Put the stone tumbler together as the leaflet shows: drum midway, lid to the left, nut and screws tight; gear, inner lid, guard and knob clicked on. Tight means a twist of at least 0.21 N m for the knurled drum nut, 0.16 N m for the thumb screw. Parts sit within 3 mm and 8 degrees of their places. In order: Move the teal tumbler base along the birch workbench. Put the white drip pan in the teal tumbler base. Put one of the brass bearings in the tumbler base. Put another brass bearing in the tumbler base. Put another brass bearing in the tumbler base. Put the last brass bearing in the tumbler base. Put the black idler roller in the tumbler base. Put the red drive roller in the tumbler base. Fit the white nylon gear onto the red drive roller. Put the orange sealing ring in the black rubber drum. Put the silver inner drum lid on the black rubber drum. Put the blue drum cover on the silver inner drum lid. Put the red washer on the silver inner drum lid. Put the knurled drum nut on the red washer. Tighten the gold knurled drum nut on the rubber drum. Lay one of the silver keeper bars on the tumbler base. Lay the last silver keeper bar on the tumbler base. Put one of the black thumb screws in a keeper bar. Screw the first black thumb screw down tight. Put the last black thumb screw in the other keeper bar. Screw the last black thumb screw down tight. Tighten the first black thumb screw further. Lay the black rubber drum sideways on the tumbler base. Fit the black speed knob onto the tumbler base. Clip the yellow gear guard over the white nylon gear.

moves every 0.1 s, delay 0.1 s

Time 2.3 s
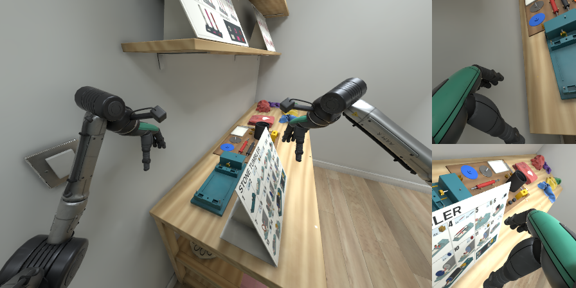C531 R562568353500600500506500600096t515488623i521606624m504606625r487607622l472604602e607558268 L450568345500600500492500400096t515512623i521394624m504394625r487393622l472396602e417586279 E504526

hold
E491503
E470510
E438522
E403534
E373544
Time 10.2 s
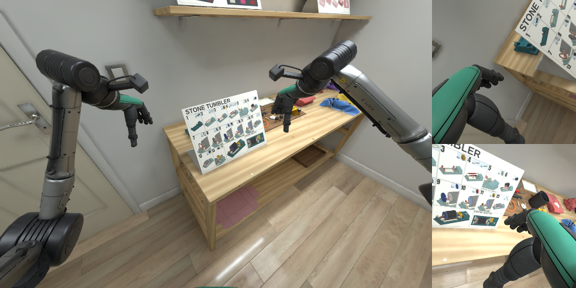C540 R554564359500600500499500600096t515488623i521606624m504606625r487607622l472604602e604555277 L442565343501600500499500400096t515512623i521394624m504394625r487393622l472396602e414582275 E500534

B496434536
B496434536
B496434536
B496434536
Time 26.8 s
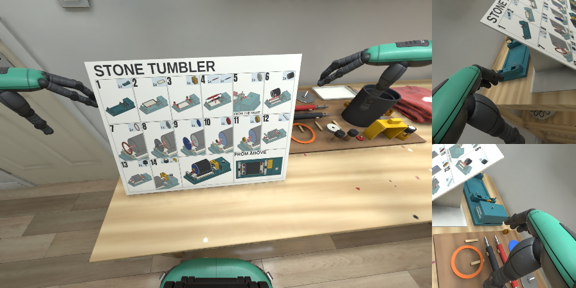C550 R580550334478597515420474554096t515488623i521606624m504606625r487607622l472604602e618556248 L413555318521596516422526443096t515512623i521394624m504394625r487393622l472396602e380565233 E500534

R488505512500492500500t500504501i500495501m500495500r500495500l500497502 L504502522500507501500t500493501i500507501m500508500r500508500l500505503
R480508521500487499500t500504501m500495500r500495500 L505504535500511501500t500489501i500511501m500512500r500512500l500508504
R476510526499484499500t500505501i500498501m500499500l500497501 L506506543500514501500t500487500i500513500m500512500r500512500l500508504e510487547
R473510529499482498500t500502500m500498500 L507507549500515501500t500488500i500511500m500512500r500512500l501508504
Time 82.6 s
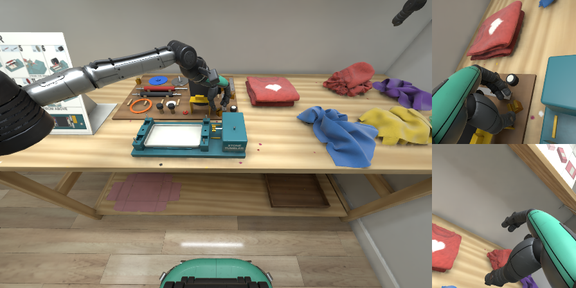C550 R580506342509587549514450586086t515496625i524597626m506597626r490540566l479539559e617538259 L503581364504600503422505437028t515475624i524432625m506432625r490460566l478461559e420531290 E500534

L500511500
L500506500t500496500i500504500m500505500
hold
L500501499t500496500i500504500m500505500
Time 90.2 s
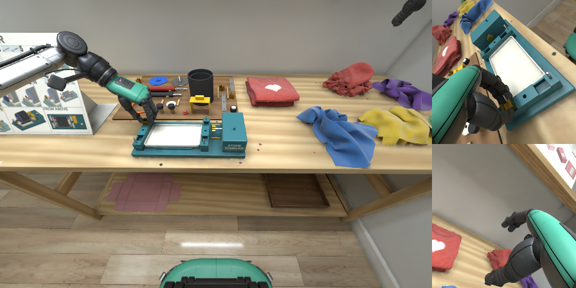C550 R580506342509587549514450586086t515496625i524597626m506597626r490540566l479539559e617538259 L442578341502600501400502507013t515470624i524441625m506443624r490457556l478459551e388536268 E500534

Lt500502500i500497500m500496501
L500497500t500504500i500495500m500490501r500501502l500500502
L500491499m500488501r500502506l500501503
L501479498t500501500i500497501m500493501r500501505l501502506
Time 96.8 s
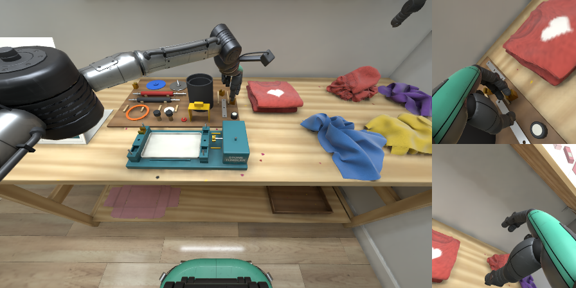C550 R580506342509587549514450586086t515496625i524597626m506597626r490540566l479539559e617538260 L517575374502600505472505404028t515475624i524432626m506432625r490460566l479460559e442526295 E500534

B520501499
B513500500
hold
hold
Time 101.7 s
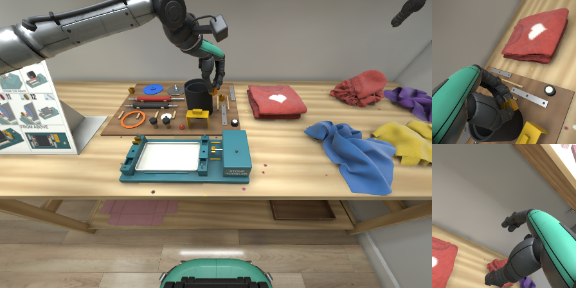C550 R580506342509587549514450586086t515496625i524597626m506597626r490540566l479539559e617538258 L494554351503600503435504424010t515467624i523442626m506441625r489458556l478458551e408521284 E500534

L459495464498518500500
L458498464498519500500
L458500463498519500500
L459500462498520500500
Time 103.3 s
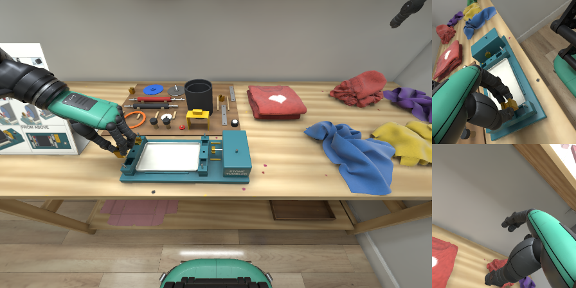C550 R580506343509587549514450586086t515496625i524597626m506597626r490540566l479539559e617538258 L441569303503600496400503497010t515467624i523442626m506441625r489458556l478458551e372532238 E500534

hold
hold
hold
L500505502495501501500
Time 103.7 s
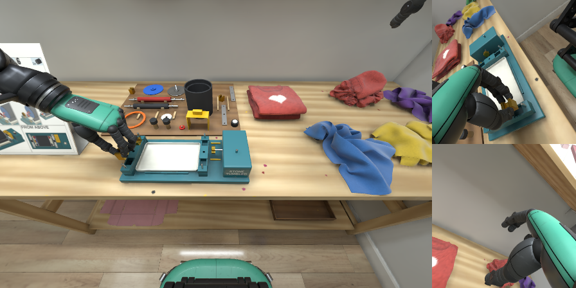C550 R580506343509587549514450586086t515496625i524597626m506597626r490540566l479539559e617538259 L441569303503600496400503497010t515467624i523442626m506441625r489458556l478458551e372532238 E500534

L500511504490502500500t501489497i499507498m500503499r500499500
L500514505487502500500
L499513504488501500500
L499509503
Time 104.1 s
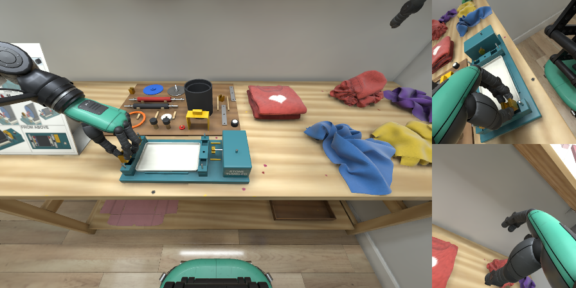C550 R580506343509587549514450586086t515496625i524597626m506597626r490540566l479539559e617538258 L441574304502598480400502499010t515467624i524442626m506441625r490457556l478458551e375534245 E500534

L500505502498500501500
L501501501503500502500
L501500500507501504500
L501500497512501506500
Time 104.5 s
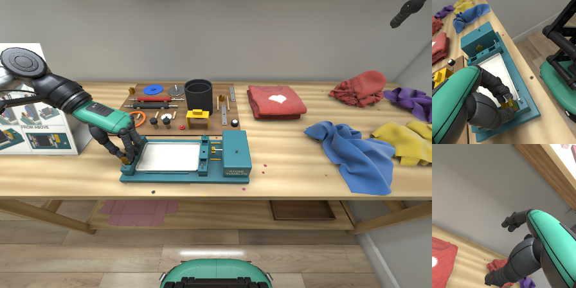C550 R580506343509587549514450586086t515496625i524597626m506597626r490540566l479539559e617538258 L441576305500598481400500499010t515467624i524442626m506441625r490457556l478458551e375535246 E500534

L502500495514501508500
L502501496511500510500t500493498i500505498m499502499
L504501498506500510500
L504501499502500504500
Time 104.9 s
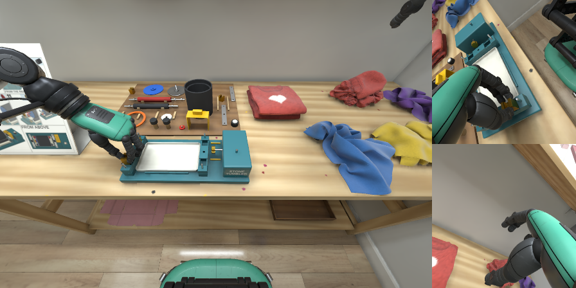C550 R580506343509587549514450586086t515496625i524597626m506597626r490540566l479539559e617538259 L442576304487599497401487499011t515467624i525442626m506441625r490457556l478458551e374533243 E500534

L502500499500500497500
L497500499500500490500
L495500499500500485500
L495502499500500488500
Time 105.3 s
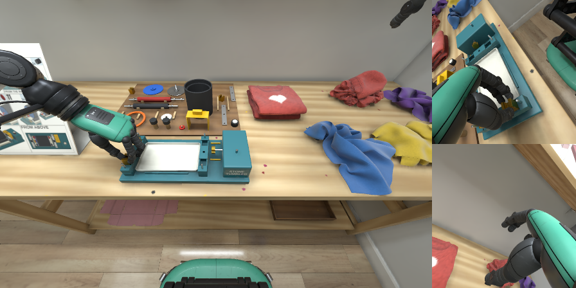C550 R580506343509587549514450586086t515496625i524597626m506597626r490540566l479539559e617538258 L442577304497600497400497499011t515467624i525443626m506441625r490457556l478458551e373533239 E500534

L497503500500500493500
L499504500
L500504500500500501500
hold
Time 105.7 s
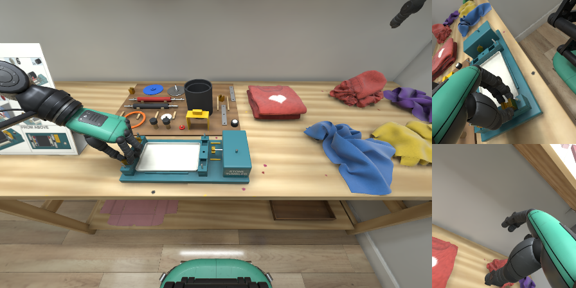C550 R580506343509587549514450586086t515496625i524597626m506597626r490540566l479539559e617538258 L441578304503600498400503499011t515467624i525442626m506441625r490457556l478458551e372534237 E500534

hold
hold
L500501500t501496499i499502499m500501500
Lt500501500i500501500m500501500
Li500499500m500499500
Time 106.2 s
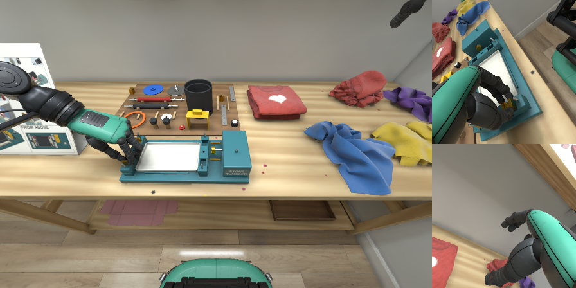C550 R580506343509587549514450586086t515496625i524597626m506597626r490540566l479539559e617538259 L441578304502600498400502499011t515468624i525442626m506441625r490457556l478458551e372534237 E500534

Lt500501500i500498500m500498500
Lt500502500i500497500m500496500
Lt500502500i500497500m500496501
L500497500t500505500i500493500m500492501r500502503l500501503
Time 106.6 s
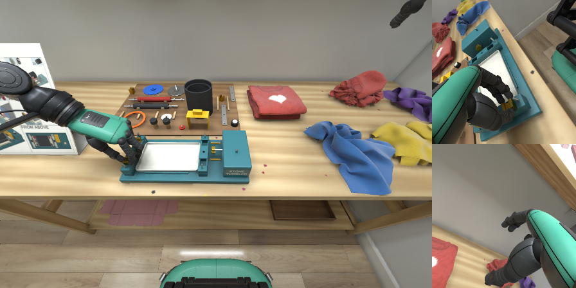C550 R580506343509587549514450586086t515496625i524597626m506597626r490540566l479539559e617538258 L441579304502600498400502499016t515470624i525440626m506439624r490457556l478458551e372534237 E500534

L500491500t500502500i499494500m500496501r500501503
L500480499r500502506l501502506
L500472499t500501500i499498500m501499500r500501504
L500471499t500502500i500498500m501498500r500500504l500500503
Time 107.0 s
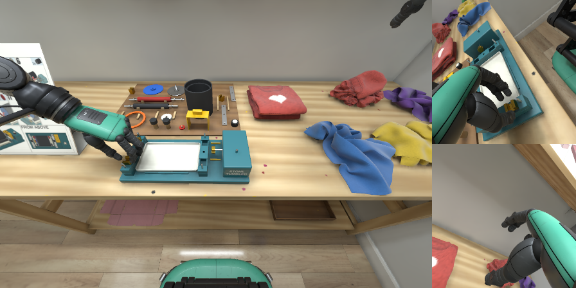C550 R580506343509587549514450586086t515496625i524597626m506597626r490540566l479539559e617538258 L441573304502600498400502499024t515473624i524433626m506434625r490459561l478461556e372533238 E500534

L500476500r500500502l500500502
L500485500r500500502
Lr500500502
Lr500500502l501500501
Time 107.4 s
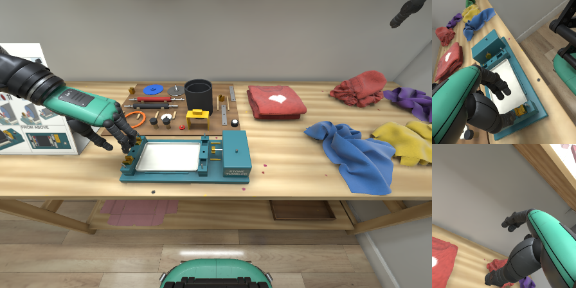C550 R580506343509587549514450586086t515496625i524597626m506597626r490540566l479539559e617538258 L441565304502600498400502499028t515475624i524432626m507432625r490459564l478461558e373532239 E500534

Lr500501501
Lr500501501
hold
hold
L500501500
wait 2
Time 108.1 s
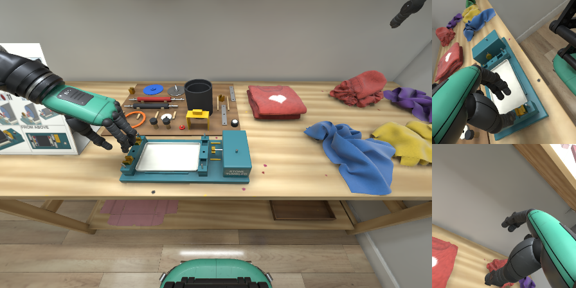C550 R580506343509587549514450586086t515496625i524597626m506597626r490540566l479539559e617538258 L441565304502600498400502499028t514475624i524431626m507432625r490460566l479461559e373532239 E500534

hold
B502499500
B508498500
B516495500
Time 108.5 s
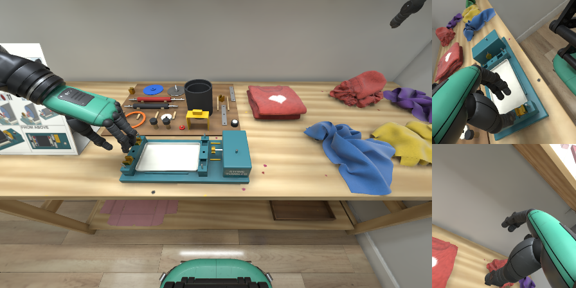C550 R580506343509587549514450585086t515496625i524597626m506597626r490540566l479539559e617538259 L441565304502600498400502499028t514475624i524431626m507432625r490460566l479461559e373532239 E500534

B524493500
B530490500
B534489500
B536489501
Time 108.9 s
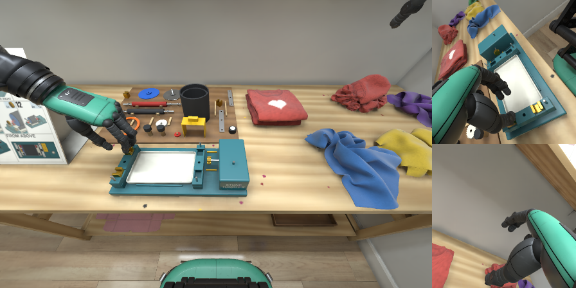C550 R580506343509587549514450586086t515496625i524597626m506597626r490540566l479539559e617538258 L441566304502600498400502499028t514475624i524431626m507432625r490460566l479461559e373532239 E500534

B536489501
B534489500
B530491500
B524493500
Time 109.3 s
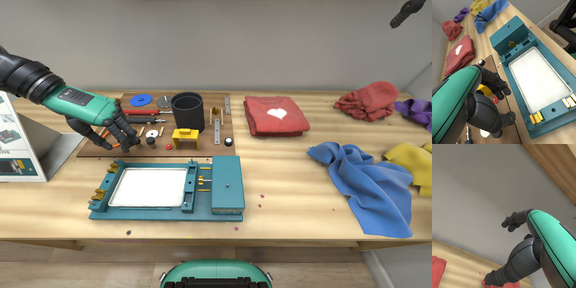C550 R580507343509587549514450586086t515496625i524597626m506597626r490540566l479539559e617538258 L441565304502600497400502499028t514475624i524431626m507432625r490460566l479461559e372532238 E500534

B516495500
hold
hold
hold
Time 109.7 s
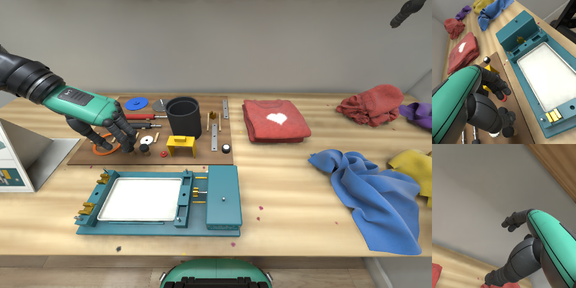C550 R580507343509587549514451586086t515496625i524597626m506597626r490540566l479539559e617538258 L441565304502600497400502499028t514475624i524431626m507432625r490460566l479461559e372532238 E500534

hold
hold
L498500504500496500500
L495499507501491499500
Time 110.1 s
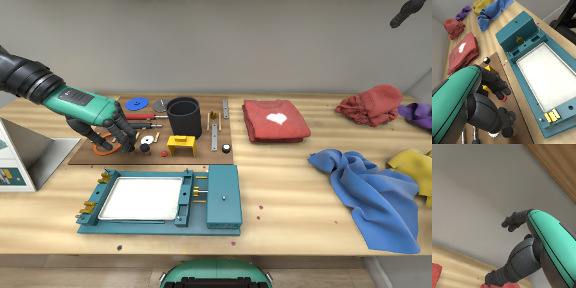C550 R580507343509587549514450586086t515496625i524597626m506597626r490540566l479539559e617538258 L441565304502600498400502498028t514475624i524431626m507432625r490460566l479461559e372532238 E500534

L491498511502486498500
L489499514502482498500
L488499516502480498500
L488499517503480498500
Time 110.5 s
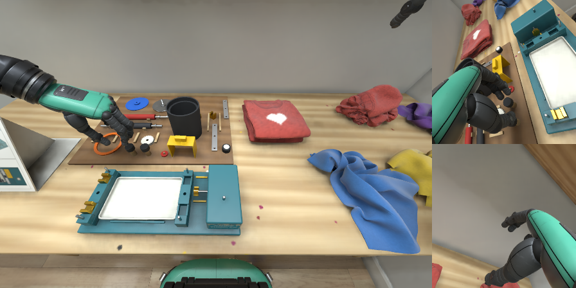C550 R580506343509587549514450586086t515496625i524597626m506597626r490540566l479539559e617538259 L438565309504600500403504478028t514475624i524431626m507432625r490460566l479461559e372532235 E500534

L488499517503480499500
L488499516503480499500
L489499516503480498500
L488498516503480498500
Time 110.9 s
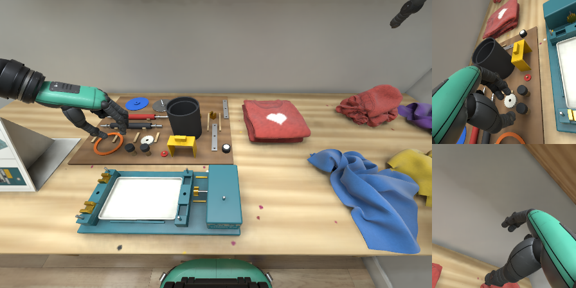C550 R580506343509587549514450586086t515496625i524597626m506597626r490540566l479539559e617538258 L432565317506600506414508449028t515475624i524431626m507432625r490460566l479461559e371531230 E500534

L488498517502479498500
L488499517502479498500
L488499516503480498500
L488499516503480499500
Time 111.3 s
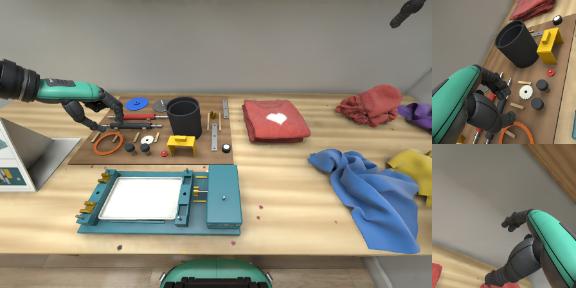C550 R580506343509587549514450586086t515496625i524597626m506597626r490540566l479539559e617538258 L428565323507599509430512429028t515475624i524431626m507432625r490460566l479461559e371530228 E500534

L489499516503480499500
L489499517503480498500
L489499517503480498500
L488499517503479499500
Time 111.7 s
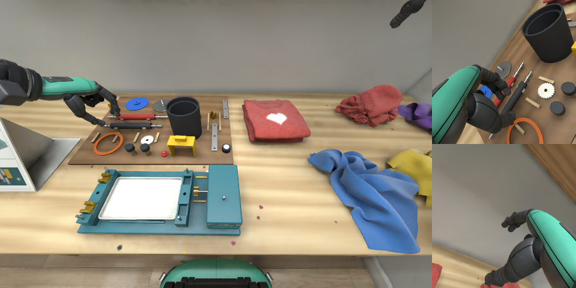C550 R580506343509587549514450586086t515496625i524597626m506597626r490540566l479539559e617538258 L423564330506599515453516413028t515475624i524431626m507432625r490460566l479461559e371530227 E500534

L489499516502479499500
L489499516502480498500
L489499516503480498500
L489499516503480498500
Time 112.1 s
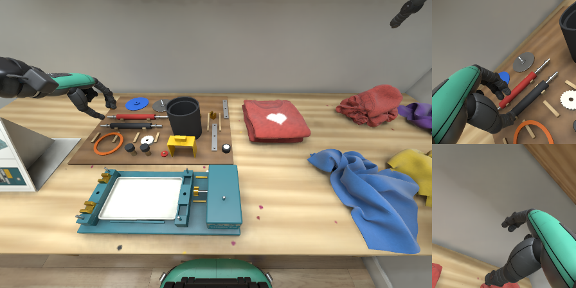C550 R580506343509587549514450586086t515496625i524597626m506597626r490540566l479539559e617538258 L419564337504598519480519404028t515475624i524431626m507432625r490460566l479461559e371531230 E500534

L489499515502480498500
L489499515501480497500
L490499515501480497500
L490499515501480497500
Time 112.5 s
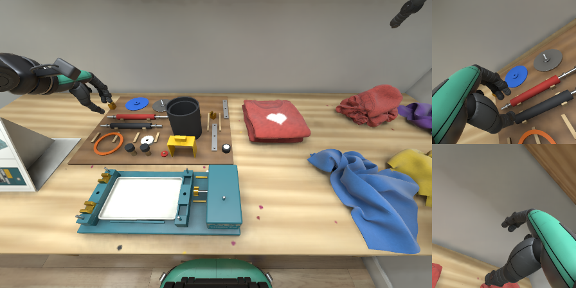C550 R580506343509587549514450586086t515496625i524597626m506597626r490540566l479539559e617538258 L414564344502598522508521403028t515475624i524431626m507432625r490460566l479461559e372533235 E500534

L490500514501480496500e505501518
L490500514501480496500e505501518
L490499515501480496500e506501520
L490500515501480497500
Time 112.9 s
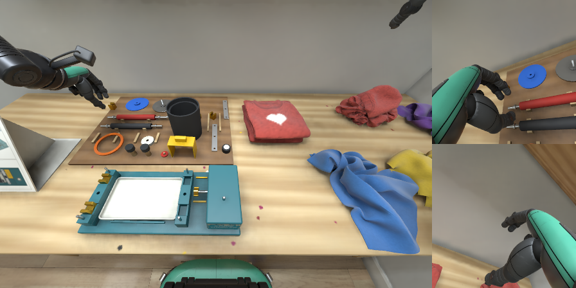C550 R580506343509587549514450585086t515496625i524597626m506597626r490540566l479539559e617538258 L410564350501597523536521409028t515475624i524431626m507432625r490460566l479461559e374534242 E500534

R500499500 L490499515501480497500
L491499514501480496500
L491499514501480496500
L490499515501480497500
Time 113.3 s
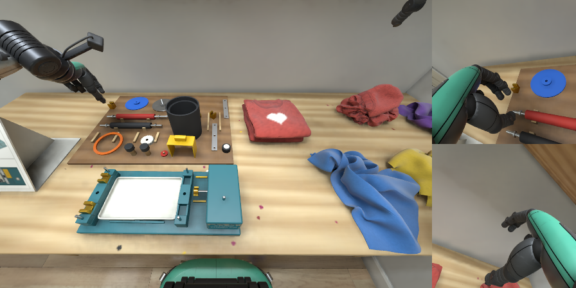C550 R580506342509587549514450586086t515496625i524597626m506597626r490540566l479539559e617538259 L405564357500597524564519425028t515475624i524431626m507432625r490460566l479461559e378535253 E500534

L490500515500480497500
L490500515500480496500
L490500515501480496500
L490500514501480496500
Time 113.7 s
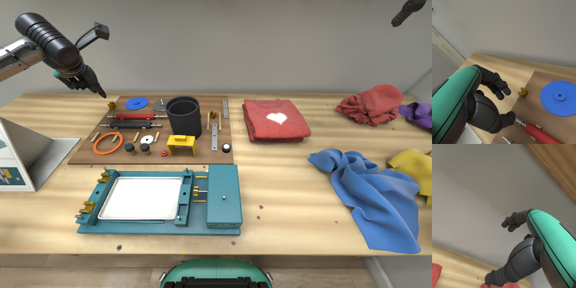C550 R580506342509587549514450586086t515496625i524597626m506597626r490540566l479539559e617538259 L401564363498597524583515446028t515475624i524431626m507432625r490460566l479461559e383536262 E500534

L490500514501480497500
L490499515501480497500
L490499515501480497500e521496523
L491501515501480496500e522494523
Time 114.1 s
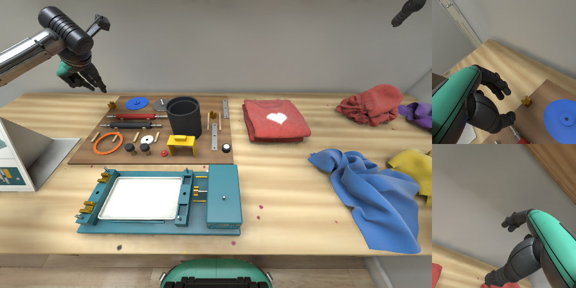C550 R580506342509587549514450586086t515496625i524597626m506597626r490540566l479539559e617538259 L397564368496597524594511468028t515475624i524431626m507432625r490460566l479461559e389536269 E500534

L490505514501480496500
L490512514501480496500
L491517514501482497500
L493521512500485498500
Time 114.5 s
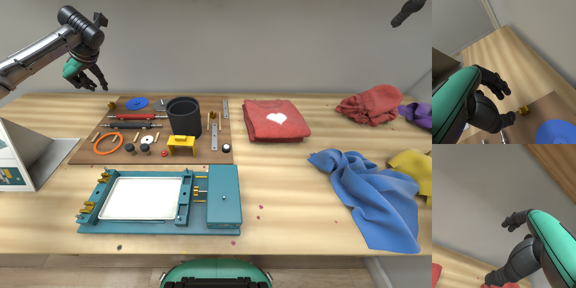C550 R580506342509587549514450586086t515496625i524597626m506597626r490540566l479539559e617538258 L393567374495597524600506496028t515475624i524431626m507432625r490460566l479461559e398535278 E500534

L496521507500491499500
L498517502
L499509500501499500500
hold
